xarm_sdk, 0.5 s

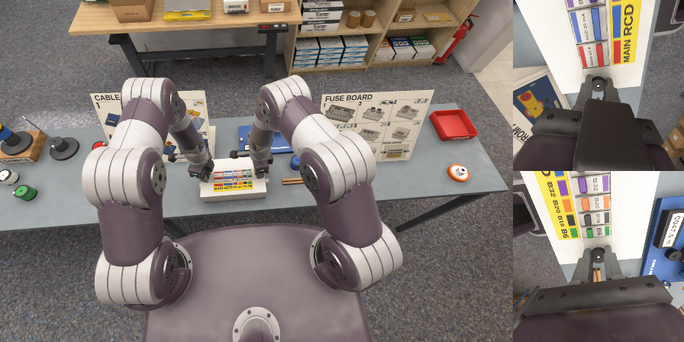R 429 -50 87, 1 -1 -100, 100 10 1, 23. L 428 158 88, 0 0 -100, -95 31 0, 23. Base. Camera 7 -4 913, 46 -4 -89, -8 -100 0
right.set_servo_cartesian([428.7, -50.0, 87.1, 179.6, 0.3, 95.6])
right.set_gripper_position(212)
left.set_servo_cartesian([428.1, 158.1, 87.6, 179.9, -0.2, -108.0])
left.set_gripper_position(212)
base.move(0.0, 0.0, 0.0)

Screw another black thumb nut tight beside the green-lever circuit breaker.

right.set_servo_cartesian([428.6, -49.5, 87.2, 179.6, 0.2, 90.1])
right.set_gripper_position(140)
left.set_servo_cartesian([428.0, 157.5, 87.7, 179.9, -0.2, -109.1])
left.set_gripper_position(124)
base.move(-0.1, 0.0, 0.0)
